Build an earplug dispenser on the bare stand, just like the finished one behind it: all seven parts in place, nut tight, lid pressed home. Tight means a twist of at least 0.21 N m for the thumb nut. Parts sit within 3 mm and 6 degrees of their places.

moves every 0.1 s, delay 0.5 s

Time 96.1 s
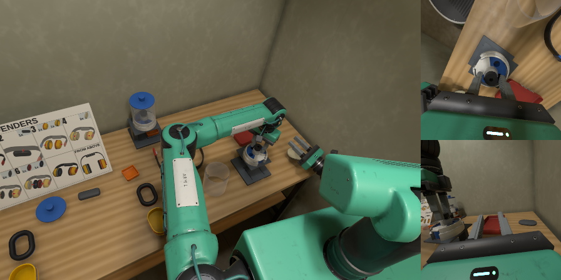C551 R615714428433482572573500568033e665736297 L575713412500600500411500546039e495652363

L499499499500444501500
L499499499500444500500
L499499499500445500500
L499498498500445500500
L500499498500445500500
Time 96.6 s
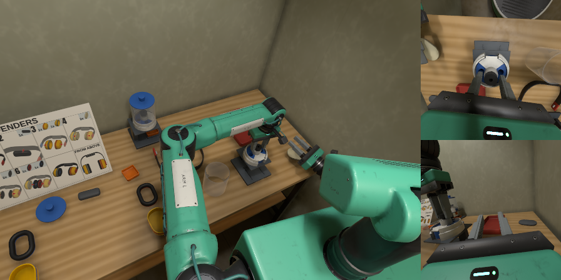C551 R614714428433482572573500568033e665736297 L574713412500600500414500448039e495653363

L499499498500456500500
L499499498500478500500
L499499499
hold
L500499499500501500461
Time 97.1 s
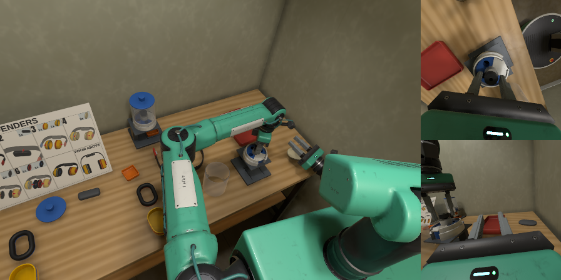C551 R615714428433482572573500568033e665736297 L574713412500600500500500400039e495655363

hold
L499499498500500500500
L499499499
hold
hold
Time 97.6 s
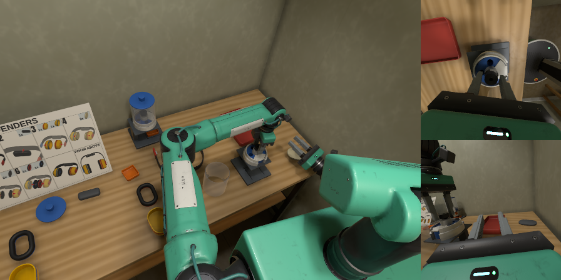C551 R615714428433482572573500568033e665736297 L574713412500600500519500402033e495655363

L500499499500520500500
L500499499500541500500
L500499499500549500500
L500499499500549500500
L500499499500549499500
L500499499500549499500
L500499499500549500500
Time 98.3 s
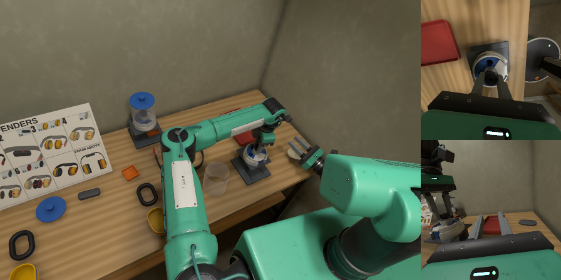C551 R614714428433482572573500568033e665736297 L574713412500600500499500400029e495654363

L500499499500549499500
L500499499500549499500
L500499499500549499500
L500499499500550499500
L500499499500549499500
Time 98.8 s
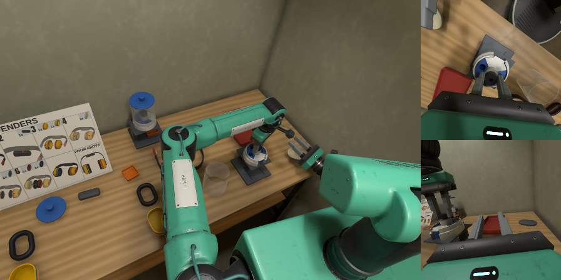C551 R615714428433482572573500568033e665736297 L574713412500600500421500439029e495653363

L500499499500549499500
L500499499500549499500
L500499499500550499500
L500499499500550499500
L500499498500549499500
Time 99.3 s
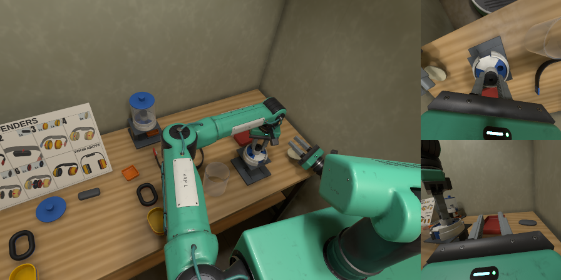C551 R615714428433482572573500568033e665736297 L574713412500600500403500526029e496651363

L500499498500549499500
L500499498499549499500
L499499498499549499500
L499499498499550499500
L499499498499546500500
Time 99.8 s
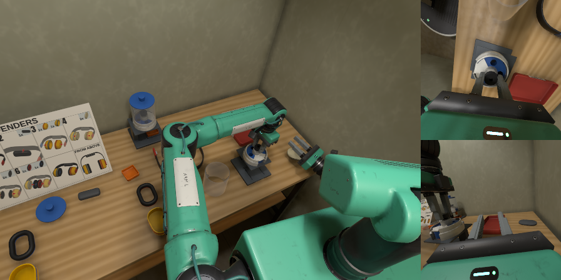C551 R614714428433482572573500568033e665736297 L574713412499600500461500592029e496650363

L499499498500529500500
hold
hold
L499499498500500500500
L499499498500503500500
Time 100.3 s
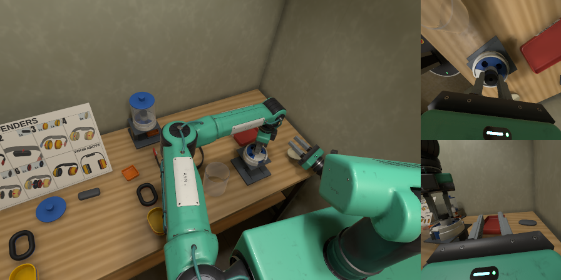C551 R615714428433482572573500568033e665736297 L574714412500600500549500587029e495649363

L499499498500516500500
L499499498500531500500
L499499498500539500500
L499499498500537500500
L499499499500523500500
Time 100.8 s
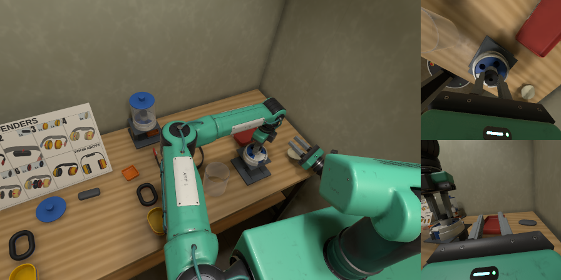C551 R615714428433482572573500568033e665736297 L574714412500600500563500577029e495649363

L499499499500509500500
hold
hold
L499499498500515500500
L499499498500531500500
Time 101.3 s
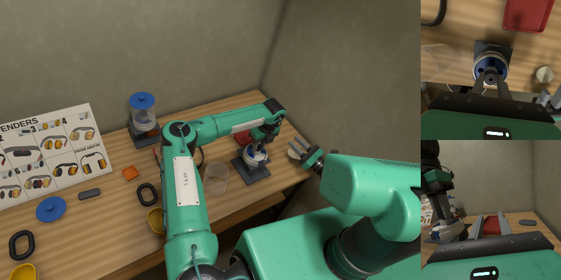C551 R615714428433482572573500568033e665736297 L574714412500600500595500532029e495649363

L499499498500538500500
L499499498500536500500
L499499498500523500500
L499499498500509500500
hold
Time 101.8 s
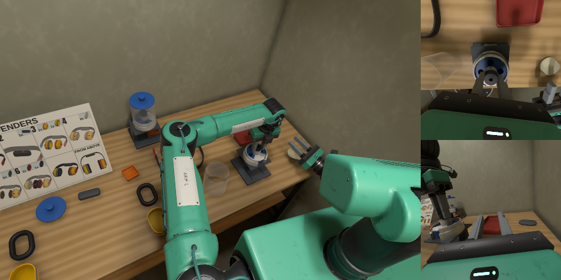C551 R615714428433482572573500568033e665736297 L574714412500600500599500514029e495649364

hold
L499499498500515500500
L499499499500531500500
L499499498500539500500
L499499498500536500500
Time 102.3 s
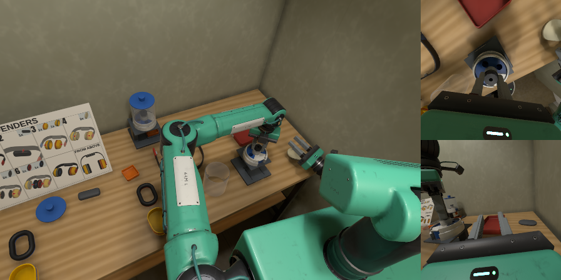C551 R615714428433482572573500568033e665736297 L574714412500600500596500472029e495648364

L500499498500523500500
hold
hold
hold
L500499498500500500515
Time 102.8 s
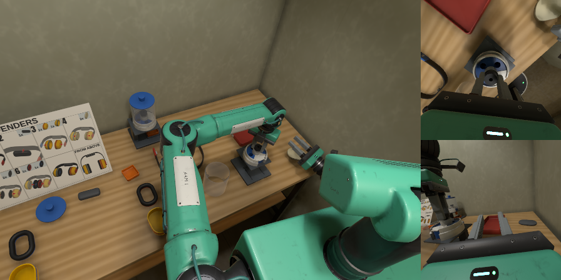C551 R615714428433482572573500568033e665736297 L574714412500600500575500434029e495648364

L500499498500500500511
hold
L499499499
L499499499500488500500
L499499499500467500500
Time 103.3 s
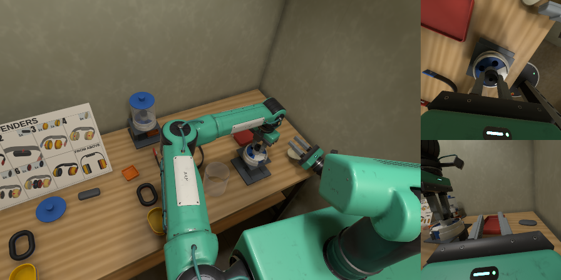C551 R614714428433482572573500568033e665736297 L574714412500600500565500424030e495648364

L499499499500452500500
L499499499500447500500
L499499499500447500500
L499499499500447500500
L499499499500447500500
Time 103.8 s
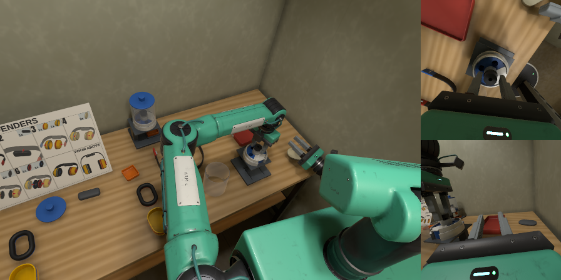C551 R615714428433482572573500568033e665736297 L574714412500600500575500433040e495648364

L500498499500447500500
L500498499500447500500
L500499499500447500500
L499499499500447500500
L499499499500447500500
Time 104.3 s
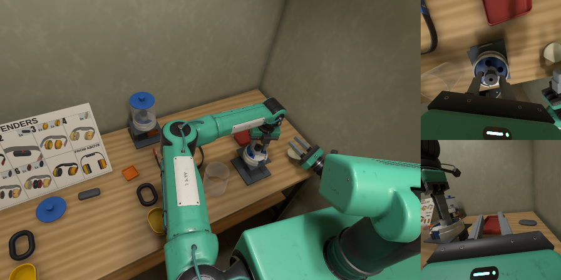C551 R615714428433482572573500568033e665736297 L574714412500600499597500524040e495649364

L499499499500447500500
L500499499500447501500e501506499
L500499499500447501500
L500499499501448500500
L499499499501448500500
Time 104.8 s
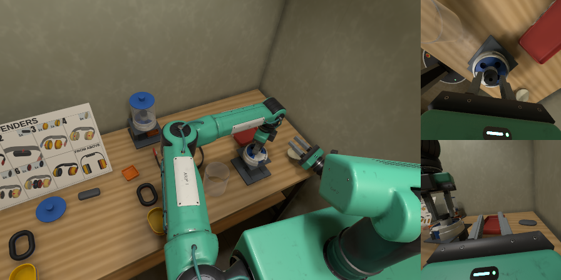C551 R615714428433482572573500568033e665736297 L574714412500600499534501594040e495649364

L499499499500447500500
L499499499500447500500
L499499499500447500500
L499499498500447500500
L499499498500447500500
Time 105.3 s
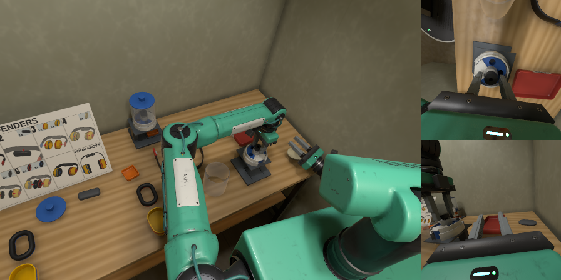C551 R615714428433482572573500568033e665737297 L575714412500600500441500581040e495651363

L499499499500447500500
L499499499500447500500
L499499499500459501500
L499499498500480500500
L500499498500494500500
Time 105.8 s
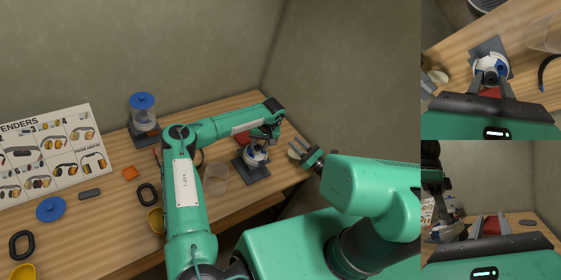C551 R615714428433482572573500568033e665737297 L574714412500600500400500496040e495652363

hold
L500499499500501500460
hold
hold
hold
